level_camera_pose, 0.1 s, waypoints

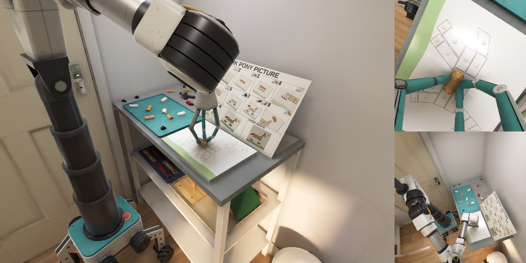R 31 496 707, 0 100 0, 79 0 62, 12, tips 0 -28 199, 4 1 200, -5 1 200. Base. Camera 532, 0 55 84, 100 0 0
R508624427500600500579500562012t500500500i500500500m500500500 B500500500

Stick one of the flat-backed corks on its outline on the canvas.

R508626427500600500578500562015t500508498i486493494m514493494 B500499500
